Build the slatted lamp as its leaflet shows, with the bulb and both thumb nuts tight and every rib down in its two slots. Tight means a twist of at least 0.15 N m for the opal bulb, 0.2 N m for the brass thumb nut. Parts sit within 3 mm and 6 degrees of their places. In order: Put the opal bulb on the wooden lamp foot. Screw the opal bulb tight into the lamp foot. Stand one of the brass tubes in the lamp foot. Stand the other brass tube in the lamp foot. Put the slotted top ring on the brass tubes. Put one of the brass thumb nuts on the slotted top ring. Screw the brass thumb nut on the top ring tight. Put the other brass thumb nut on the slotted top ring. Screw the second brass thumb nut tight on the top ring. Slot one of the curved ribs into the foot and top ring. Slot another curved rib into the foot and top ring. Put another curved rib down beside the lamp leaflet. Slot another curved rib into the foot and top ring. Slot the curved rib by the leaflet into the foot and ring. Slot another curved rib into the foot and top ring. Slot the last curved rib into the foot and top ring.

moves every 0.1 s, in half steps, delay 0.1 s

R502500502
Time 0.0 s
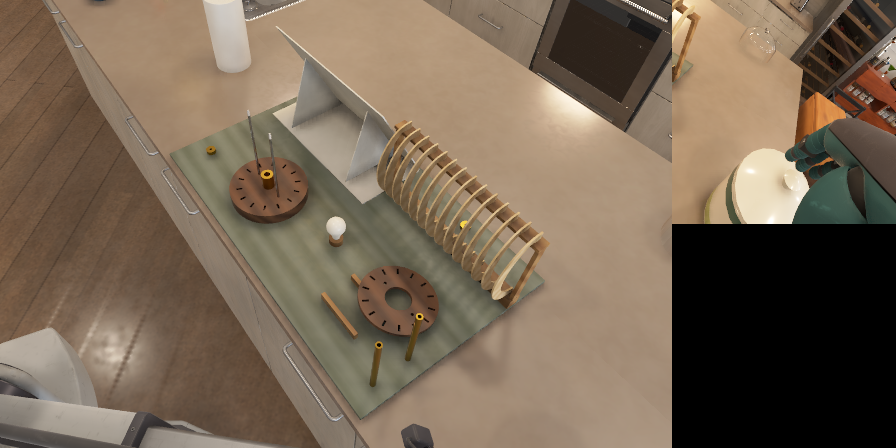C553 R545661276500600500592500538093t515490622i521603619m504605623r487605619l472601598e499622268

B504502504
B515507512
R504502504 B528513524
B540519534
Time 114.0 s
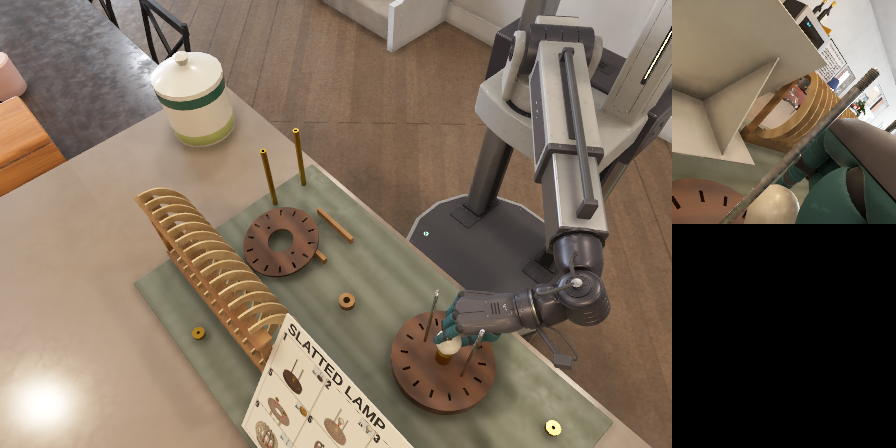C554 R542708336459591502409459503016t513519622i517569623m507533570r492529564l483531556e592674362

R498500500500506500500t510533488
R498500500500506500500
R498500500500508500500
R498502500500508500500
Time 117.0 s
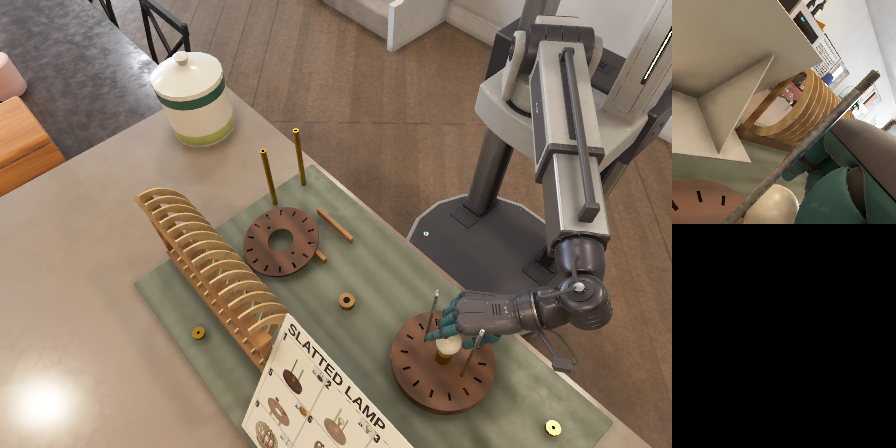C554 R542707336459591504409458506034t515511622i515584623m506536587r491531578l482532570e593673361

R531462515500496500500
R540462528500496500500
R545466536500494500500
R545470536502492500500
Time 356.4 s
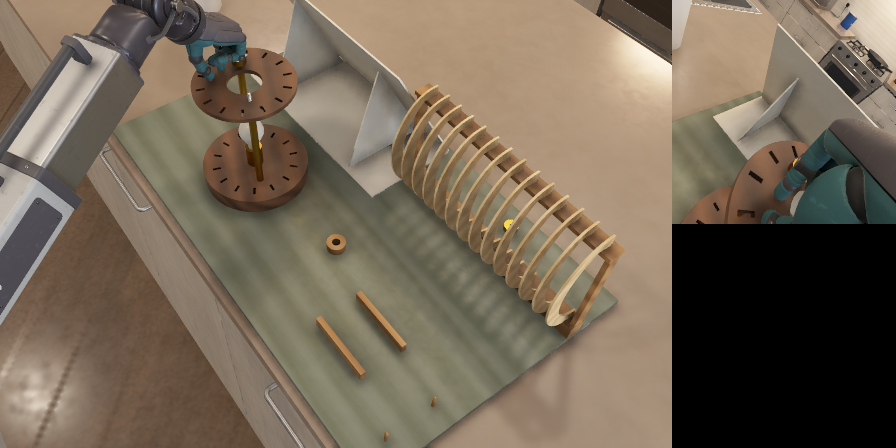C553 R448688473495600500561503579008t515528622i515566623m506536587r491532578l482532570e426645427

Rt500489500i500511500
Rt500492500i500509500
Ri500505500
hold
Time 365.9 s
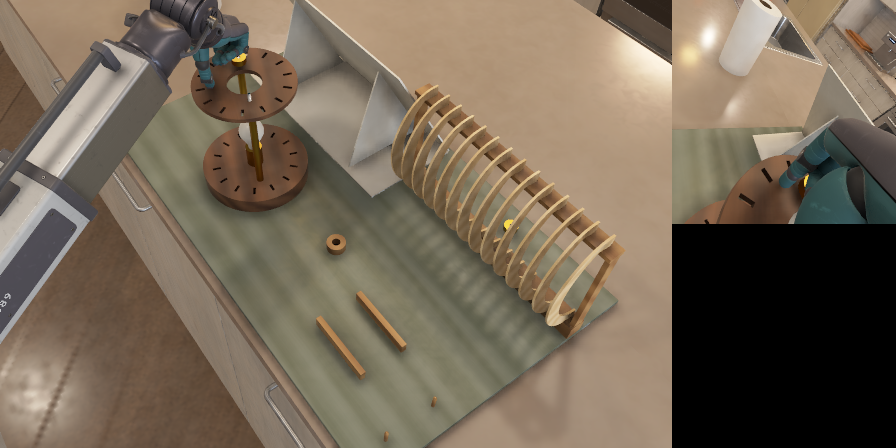C553 R448688473495600500516500599022t515519622i515576623m506536587r491532578l482532570e438645425

R504500498502466502500
R504500498500468502500
R502500500500480500500
hold
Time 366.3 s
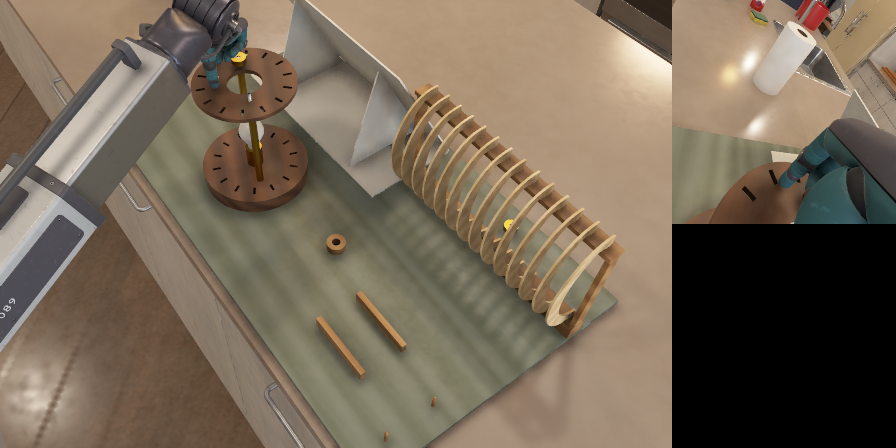C553 R449688473496600500492500600022t515519622i515576623m506536587r491532578l482532570e443645426

R502500498
hold
Rt500502500i500495500
Rt500505500i500491499
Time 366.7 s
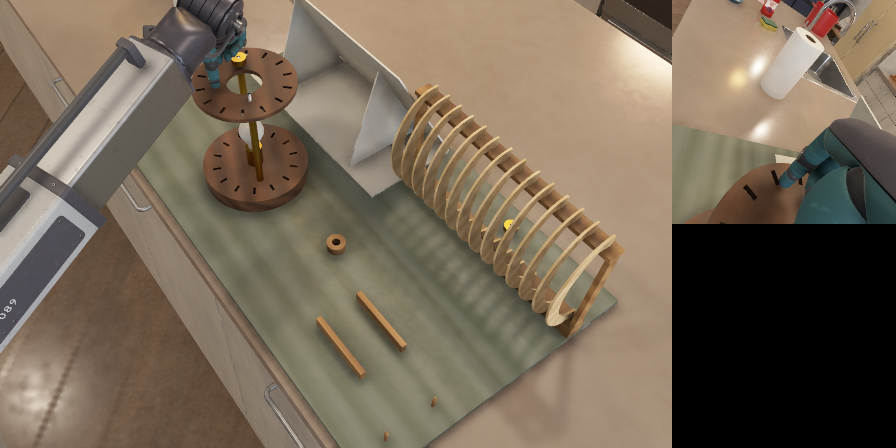C553 R448688473496600500491499600022t515519622i515576623m506536587r491532578l482532570e444645426

Ri500491499
Rt500504500i500493499
Rt500504500i500499500
hold
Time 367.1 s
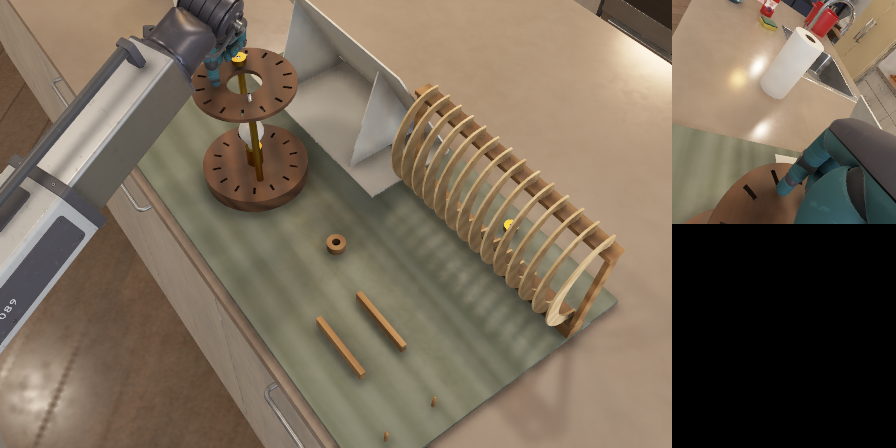C553 R448688473496600500491499600012t515524622i515566622m506536587r491532578l482532570e443645426

Rt500504500i500501500
Rt500504500i500499500
Rt500504500i500499500
Rt500504500
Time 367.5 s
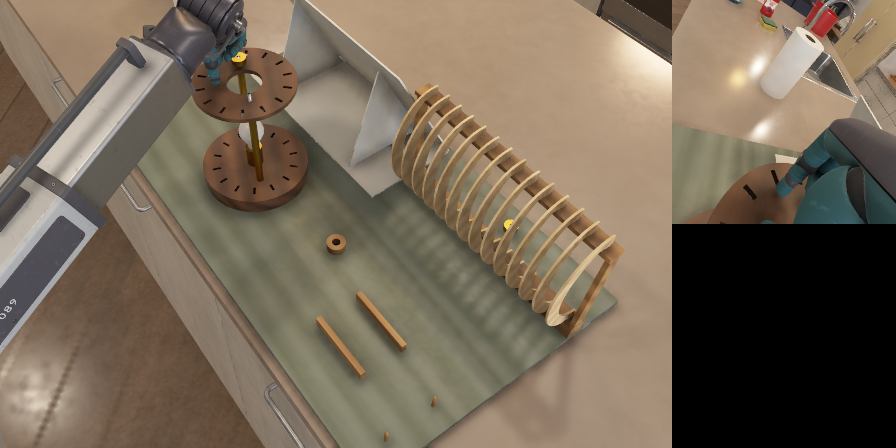C553 R448688473496600500491499600008t515528622i515566622m506536587r491532578l482532570e443645426

Rt500504500
Rt500504500i500499500
Rt500504500
Rt500504500
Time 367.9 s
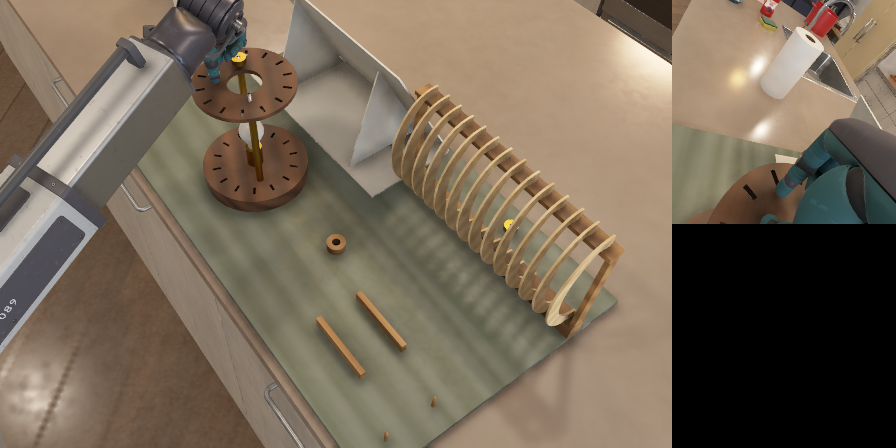C553 R448688473496600500491499600003t515533622i515565623m506536587r491532578l482532570e443645426

Rt500504500i500499500
Rt500503500i500498500
Rt499504500
Rt500503500i501496499
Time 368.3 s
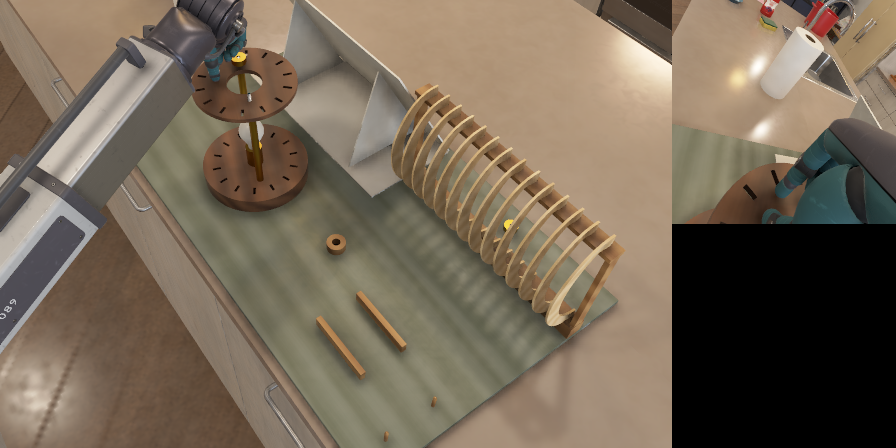C553 R448688473496600500491499600000t515538622i516564622m506536587r491532578l482532570e443645426

Rt500504500i501495499
Rt500504500i500497500
Rt500504500i499503501
Rt500505500
Ri500499500
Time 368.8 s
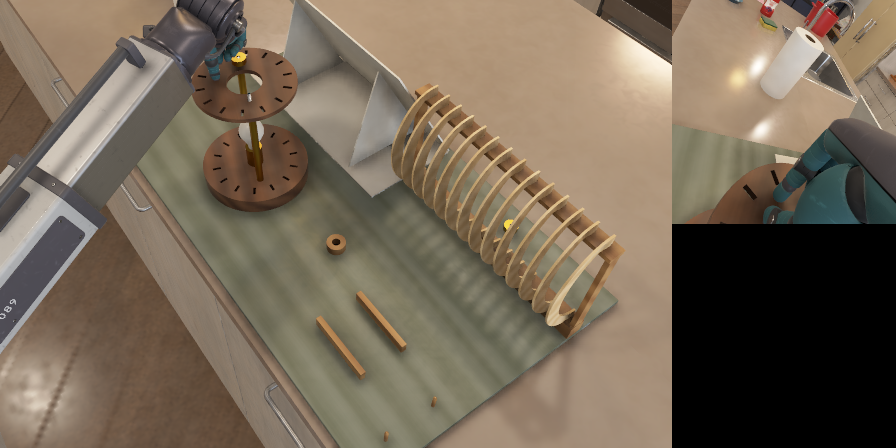C553 R448688473496600500491500600000t515540623i516562622m506537587r491532578l482532570e443645426

Ri501496499
hold
Ri501497499
Ri499505501
Ri499506501
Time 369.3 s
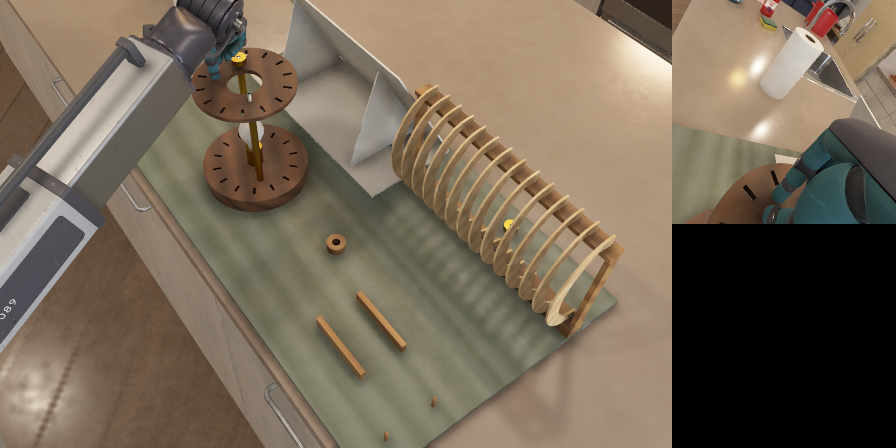C553 R448687473496600500491500600000t515540623i516561622m506537587r491532578l482532570e443645426

hold
R504500498i500501500
Ri500501500
Ri500502500
hold
R502500500
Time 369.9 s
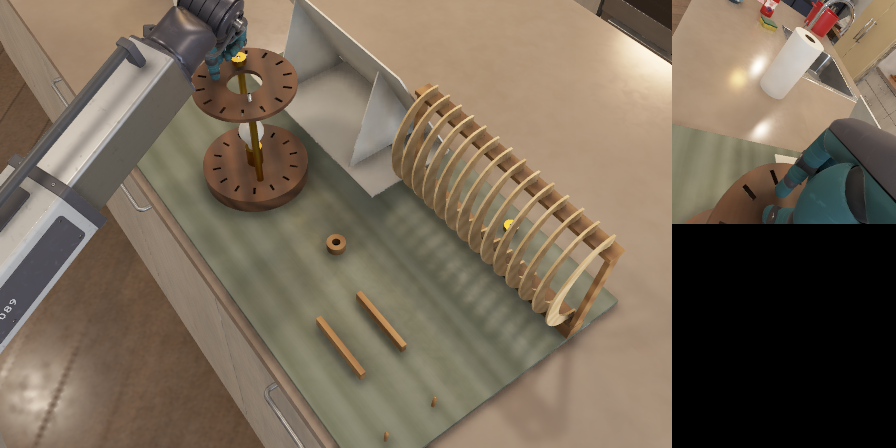C553 R449687473496600500491500600000t516540623i516565622m506537587r491532578l482532570e444645426

Ri499502501
Rt500508496i500501500m500499499l500501500
Rt502523489i502485496m500498496r500499496l501500498
Rt505536478i506468488l501499496
Rt506540470i507461480m500498496r500499496l502499496
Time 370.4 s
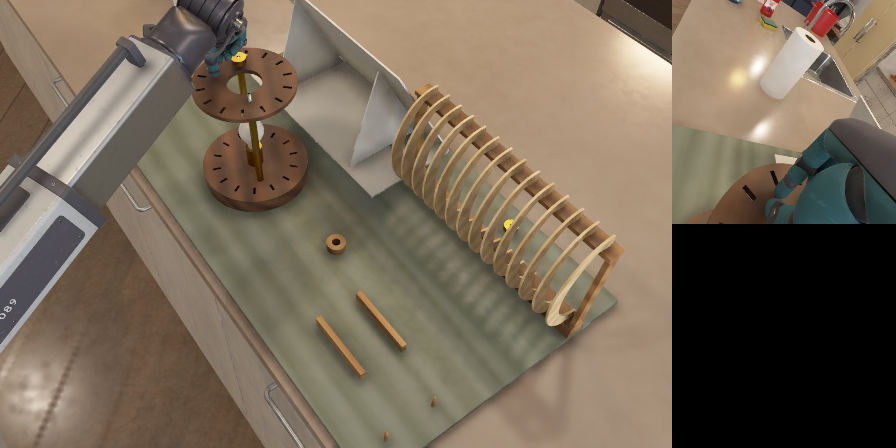C553 R448688473496600500491500600000t518550619i516559621m506538586r491531576l482532568e444645426

Rt497494503i499509502m500499501r500500502l500501503
Ri499507502
hold
Ri499500500
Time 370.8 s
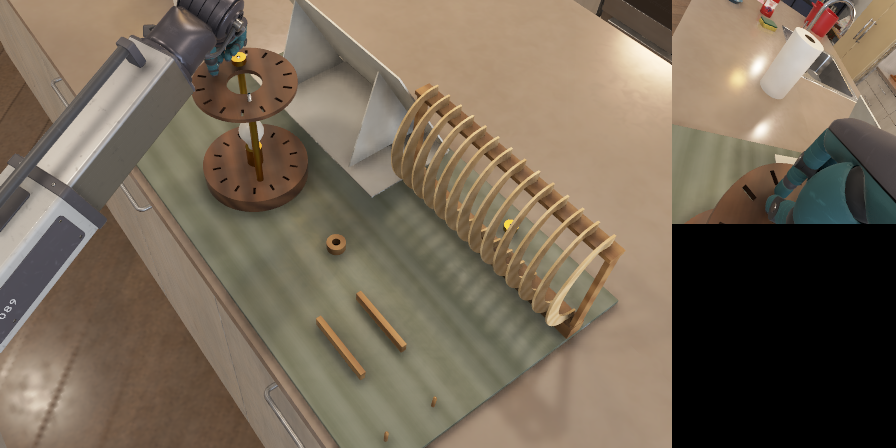C553 R449688473496600500491499600000t517544622i515565623m506537587r491531579l482532570e444645426

Ri500496499
Rr500500499
hold
Ri500502501
Ri500504501
Ri500502501
Ri500498500
Ri500496499
Ri501495499
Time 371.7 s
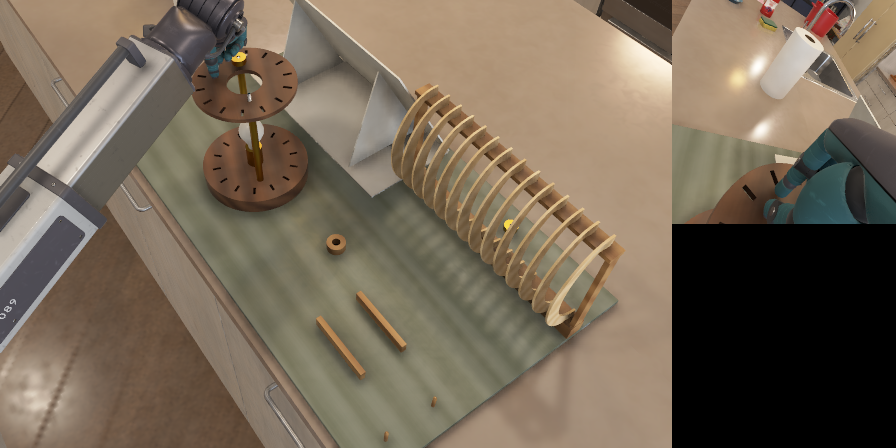C553 R449688473496600500491499600000t517544622i516562622m506536587r491531579l482532571e444645426

hold
Ri500503501
Ri499504501
hold
Ri500498500
Ri501496499
Ri501495499
hold
Ri499504501
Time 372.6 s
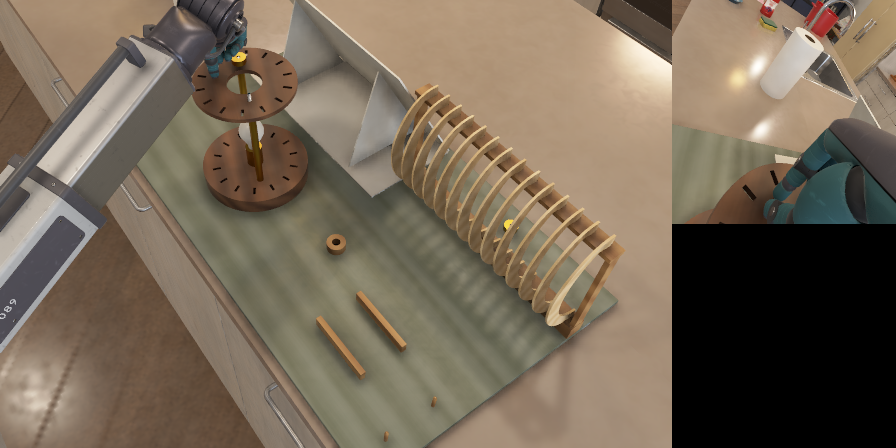C553 R449688473496600500491499600000t517544622i517559622m506536587r491531579l482532571e444645426

hold
Ri499503501
Ri500498500
Ri501496499
Ri501495499
hold
Ri499504501
hold
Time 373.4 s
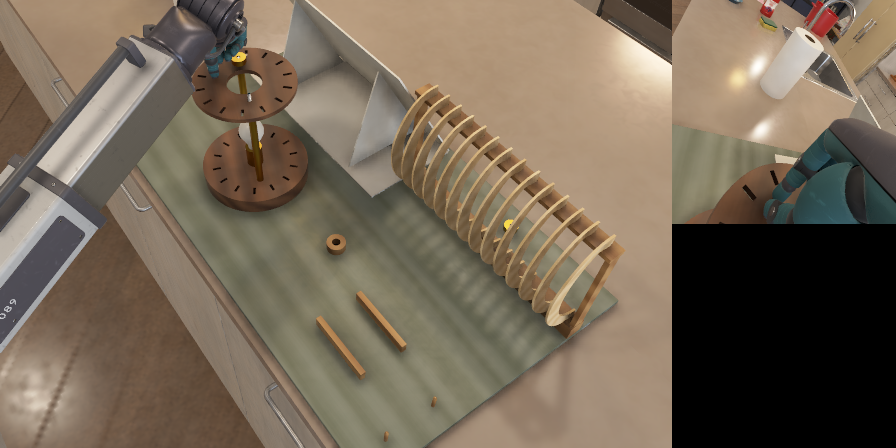C553 R449688473496600500491499600000t517544622i516559622m506536587r491531579l482532571e444645426

Ri500501500
Ri501496499
Ri501497500
Ri499503501
hold
Ri499500500
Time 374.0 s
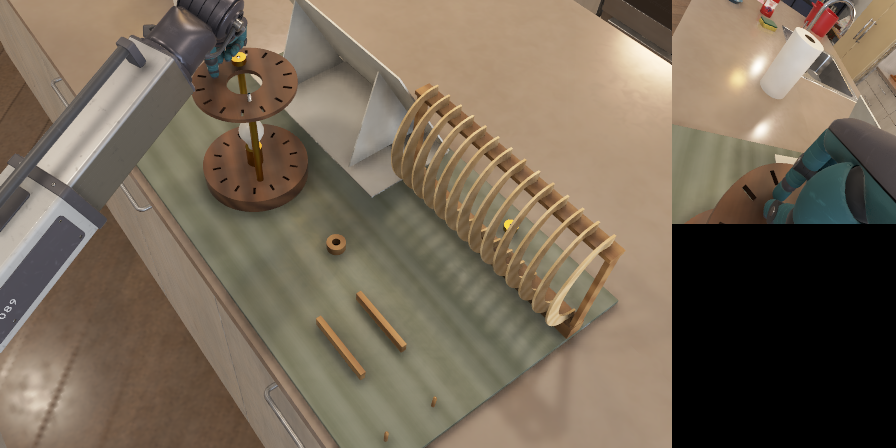C553 R449688473496600500491499600000t517544622i516562622m506536587r491531579l482532571e444645426

Ri501496499
hold
Ri501497499
Ri499505501
Ri499506501
hold
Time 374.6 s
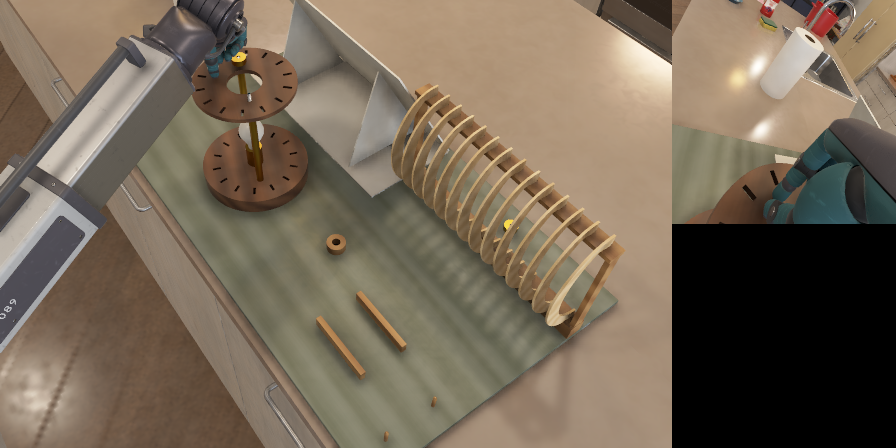C553 R449688473496600500491499600000t517544622i516562622m506536587r491531579l482532571e444645426

Ri500501500
Ri500501500
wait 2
Ri499502501
hold
Rt499512494i501492498m501499499r500500498l500500499
Rt502528484i505473491m501498496r500499496l501499497
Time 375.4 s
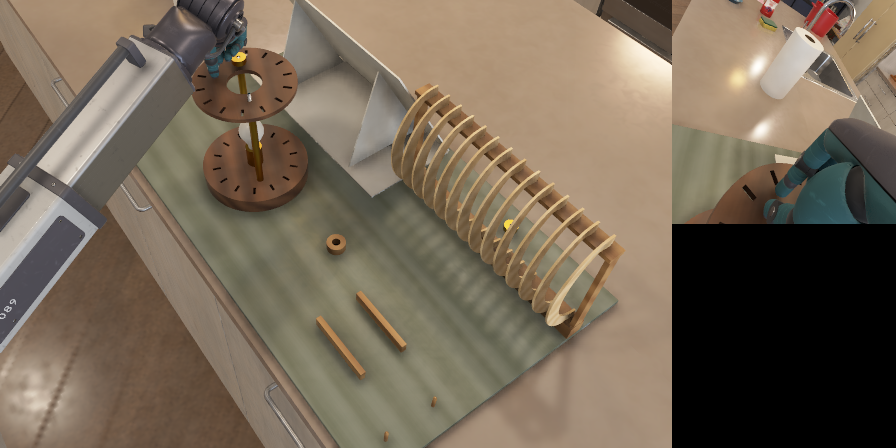C553 R449688473496600500491499600000t517544622i515566623m506537587r491531579l482532570e444645426

Rt498498500i500500501m501500500r500500499l500500501
Ri498505501
Rm500500501l500501502
Ri498499500
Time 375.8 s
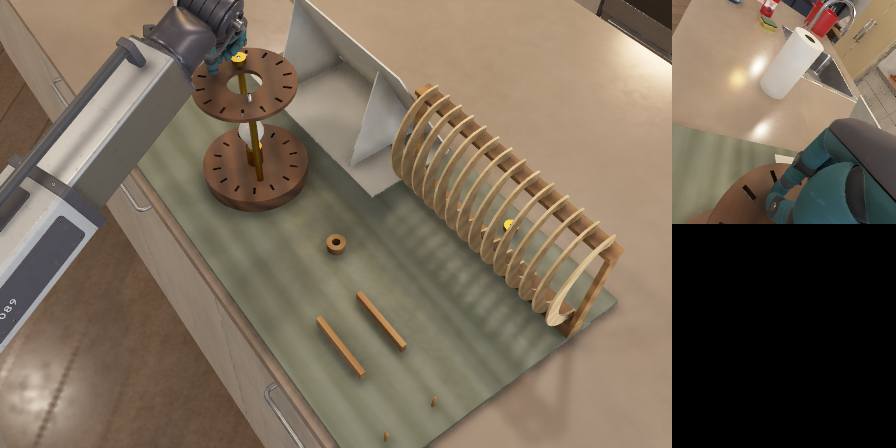C553 R449688473496600500491499600000t518546621i517564623m506537587r491531578l482532570e444645426

Ri500496499
Ri500495499
Rt497499501
R502500498500504500500i500503501
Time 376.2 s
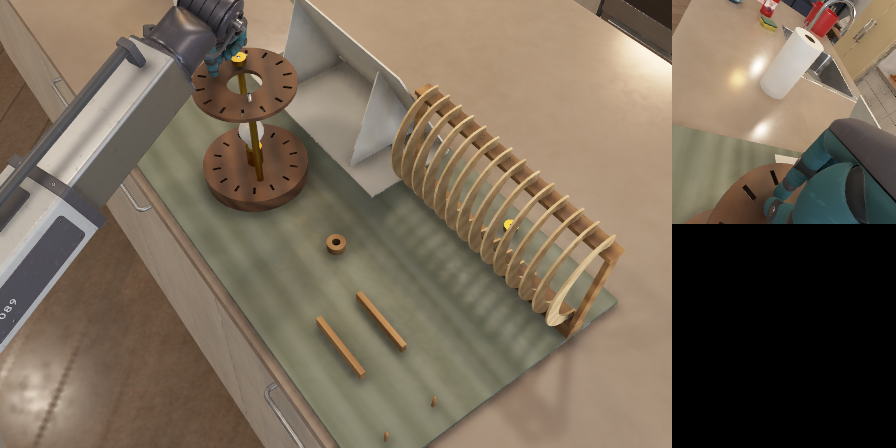C553 R449688473496600500491499600000t518545621i516560622m506536587r491532578l482532570e444645426

R502500498500506500500
R502500498500508500500i500502500
R504498500500508500500i500496499
R502498500500508500500i500498500
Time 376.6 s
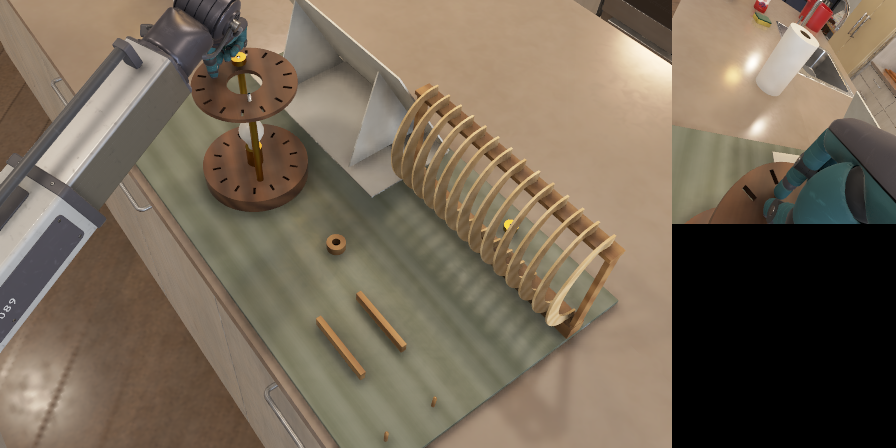C553 R449688473496600500496500600000t518545622i516562622m506537587r491532578l482532570e442645425

R502500498500508502500i499503501
R502500498500508500500i499503501
R502500498500508500500i500499500
R502500500500508500500i501496499
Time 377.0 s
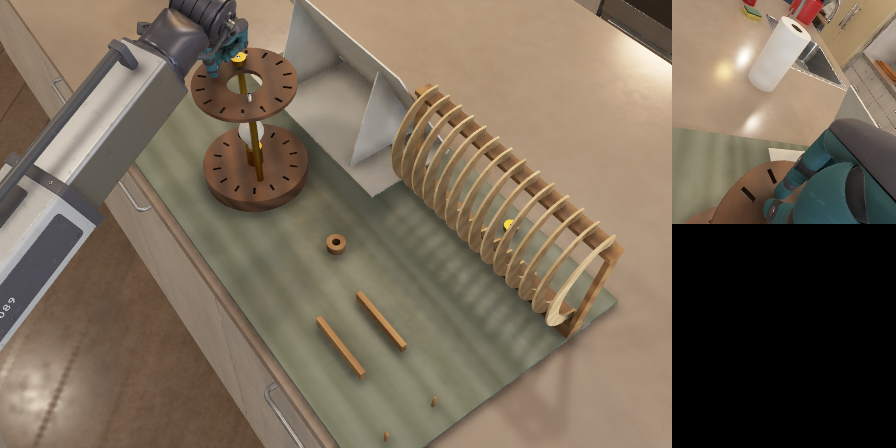C553 R449688473495600500502500600000t518545622i516563622m506537587r491532578l482532570e441645425

R502500500500508500500i501495499
R502498500498508500500
R502498498498508500500i499504501
R502500498500508500500
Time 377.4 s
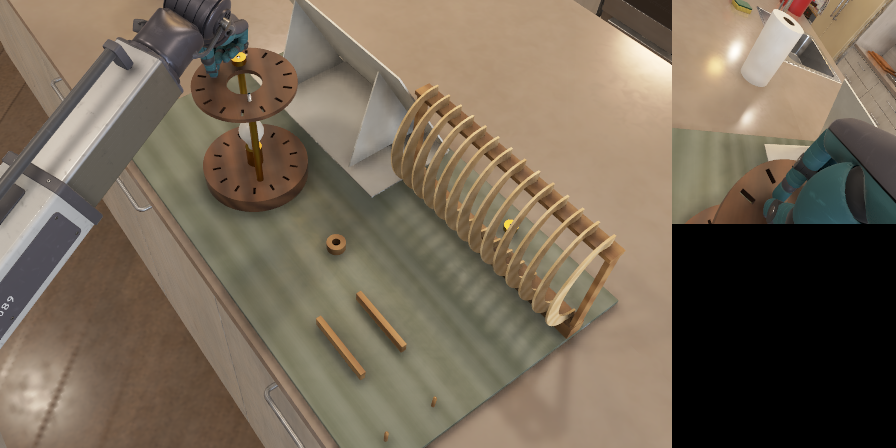C553 R448687473495600500508501600000t518545622i516559622m506537587r491532578l482532570e439645425

R502500498500508500500i499502501
R502500498500508500500i500497500
R502498500500508500500i500496499
R504500500500508500500i501495499
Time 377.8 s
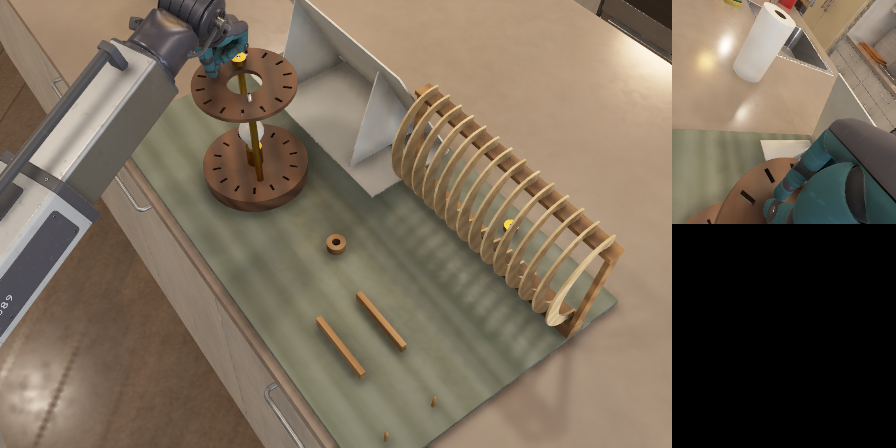C553 R448688473495600500514501599000t518545622i516560622m506537587r491532578l482532570e438645424

R504500498500508500500
R502500498500508500500i500499500
R502498498500508500500i500498500
R502500500500508500500
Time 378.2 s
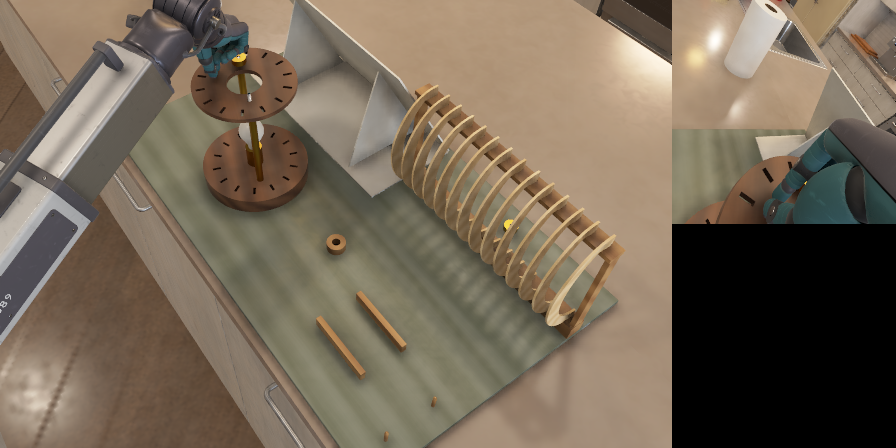C553 R448688473495600500520501598000t518544622i516558621m506537587r491532578l482532570e436645424

R502500500500508500500i500496499
R502500500500506500500i501495499
R502498498500506500500
R502500498498508500500t499513494i502488496m500499498r500499499l501500500
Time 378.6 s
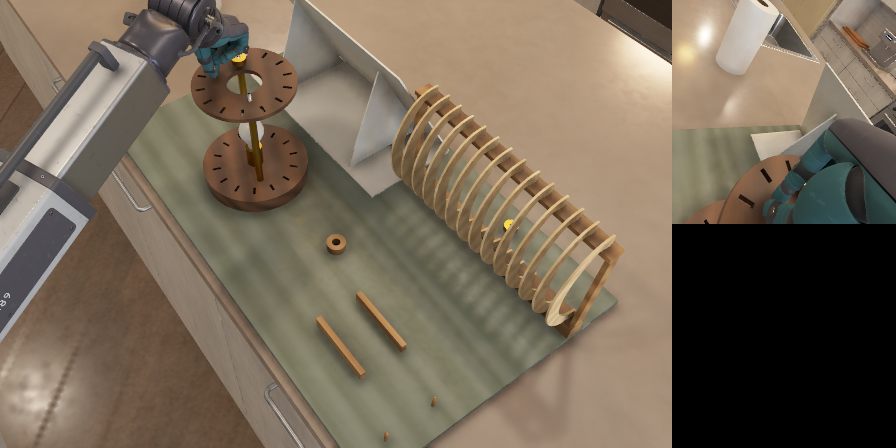C553 R448687473495600500525501597000t518543623i517555621m506536587r491532578l482532570e435645424

R502500498498508500500t502529483i505472487m500498496r500499496l501499497
R502500500500508500500t505541469i509460473l502499496
Rt505541469i509459472m501498496r500499496
Rt504537474i508464477m501498496r500499496l502500496
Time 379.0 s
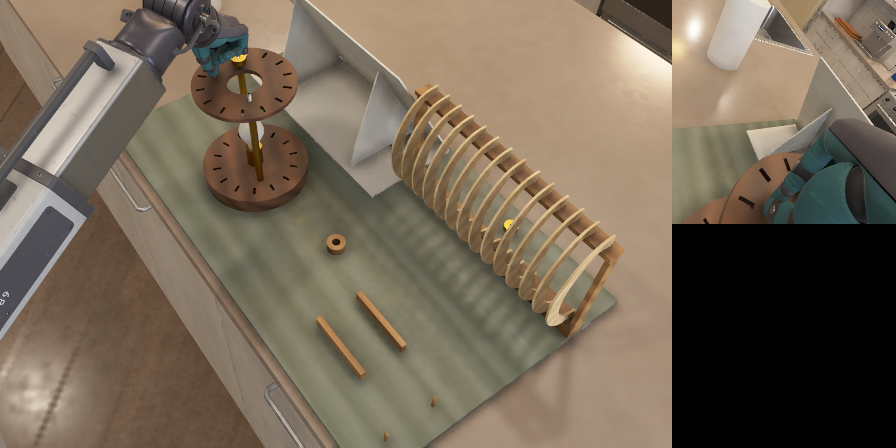C553 R448688473496600500530501595000t518545622i517553620m506536586r491531575l483531566e434645425

Rt504536475i508465478r500499496l501499496
Rt502530481i506471484m500498496r500499496l501499496
Rt501528483i505473486m500499497
Rt500517490i503483493r500500499l500500501
Rt497493498i499505501m501500500r500501503l500500504
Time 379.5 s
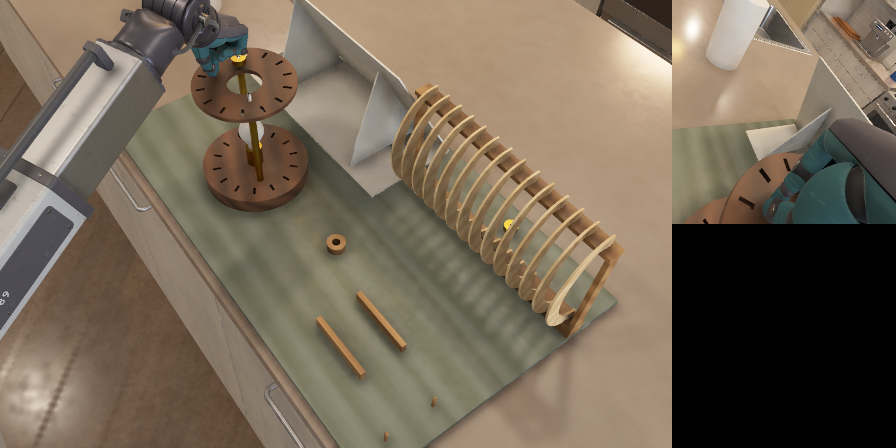C553 R448688473496600500530501595000t518545622i517553620m506535585r492529571l484530562e434645425

Rt497476501i498521503m500501502r500502506l499502508
Rt497476501i498523503r500502506
Rt498481501r500501503
Ri499507500r500500501l500501502
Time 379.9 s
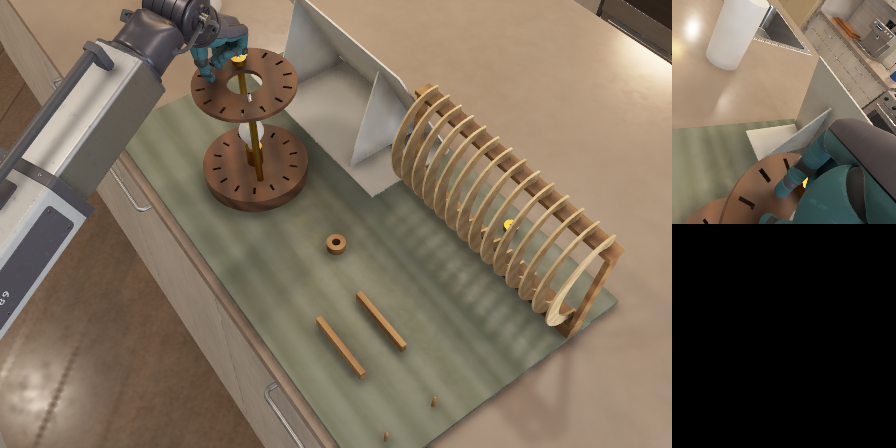C553 R448688473496600500530501595015t515524623i516572623m506536587r492531577l482532569e434645425

Rl500501502
hold
Rl500500501
hold
hold
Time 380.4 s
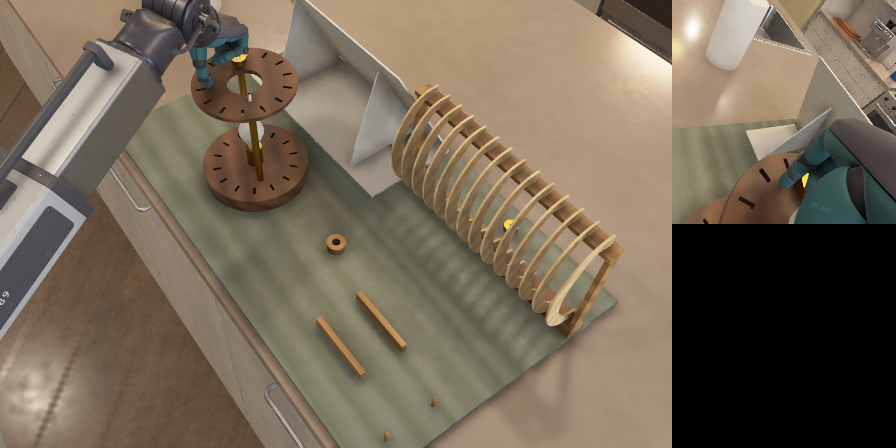C553 R448688473496600500530501595022t515519622i515576623m506536587r492531578l482532570e434645425

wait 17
R504500498500506500500
R504500498500512500500
R502500500500514500500
R502500500500514500500
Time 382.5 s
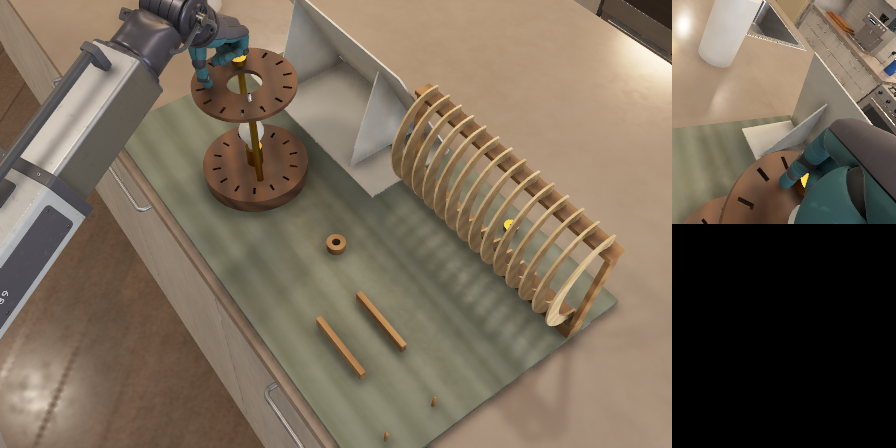C553 R448688473495600501536501593022t515519622i515576623m506536587r492531578l482532570e432645425

R502498500498514500500
R502498498498514500500
R502500498500514500500
R502500498500514500500
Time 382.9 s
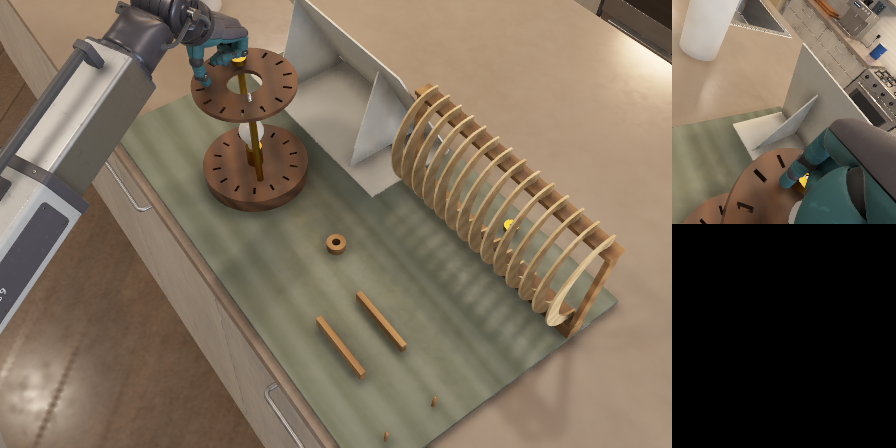C553 R448688473496600501547502588022t515519622i515576623m506536587r492531578l482532570e430645425

R502500500500514500500
R504500500498514500500
R504500500498514500500
R502498500500512500500
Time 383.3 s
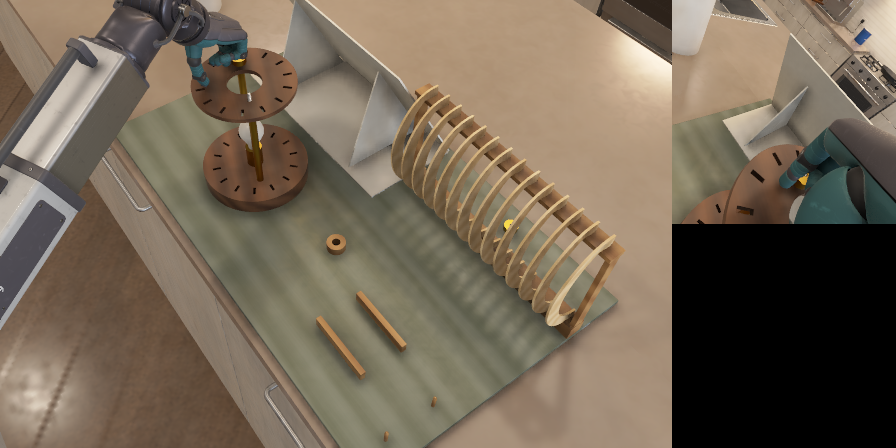C553 R449688473495600500555503584022t515519622i515576623m506536587r492531578l482532570e428644427

R502498498500508500500
R502500498
hold
hold
Rt500502500i500495500
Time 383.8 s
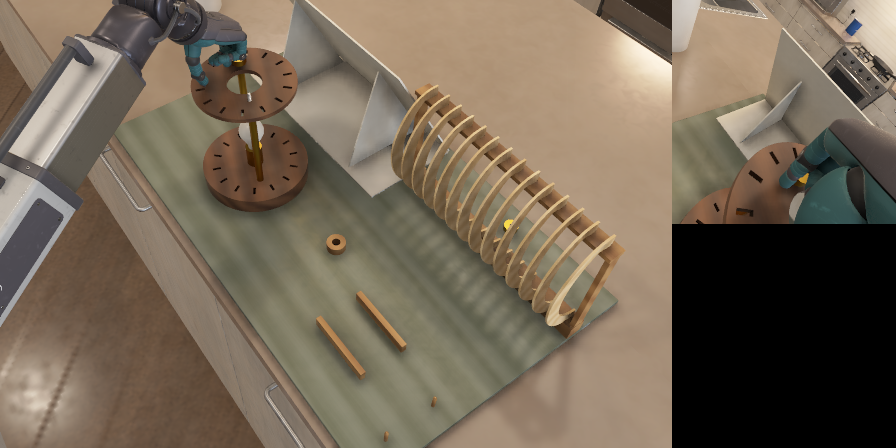C553 R448687473496600500557503582022t515519622i515576623m506536587r492531578l482532570e427644427

Rt500505500i500492500
Rt500505500i500492500
Rt500505500i501492499
Rt500504500i501493499
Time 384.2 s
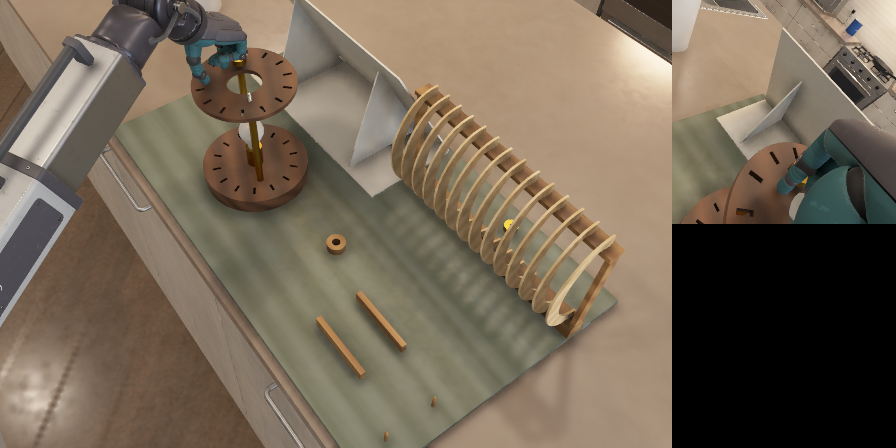C553 R448687473496600500557503582013t515524622i515567623m506536587r492531578l482532570e427644427

Rt500504500
Rt500505500i499500500
Rt500505500
Rt500505500i500501501
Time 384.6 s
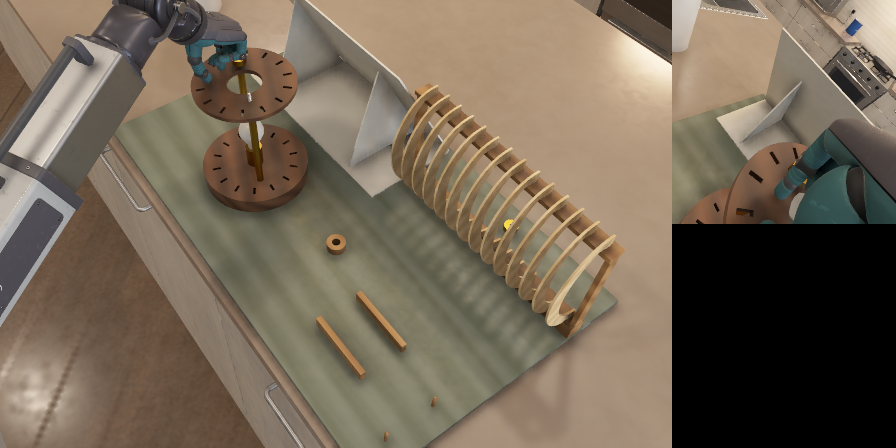C553 R449687473496600500557503582006t515530622i515564622m506536587r492531578l482532570e427644427

Rt500505500i500499500
Rt500505500
Rt500505500i501496500
Rt500505500i501495499
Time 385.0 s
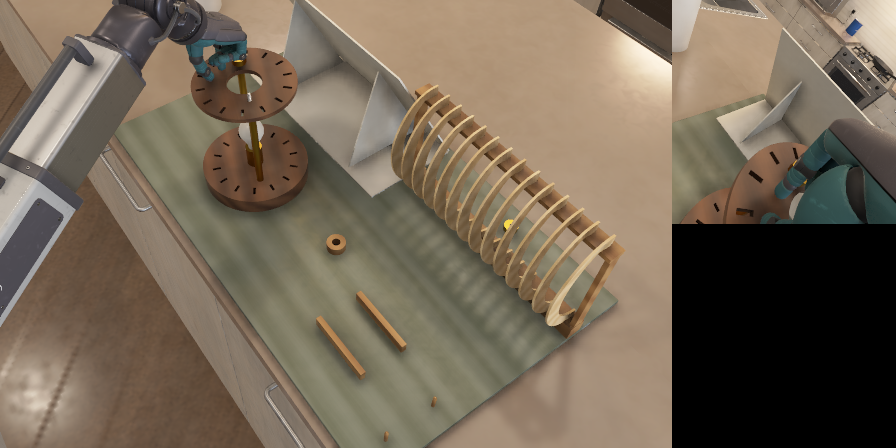C553 R449687473496600500557503582000t515535622i516562622m506536587r492531578l482532570e427644427

Rt500505500
Rt500505500i500496499
Rt500505500i500499500
Rt499505500i499505501
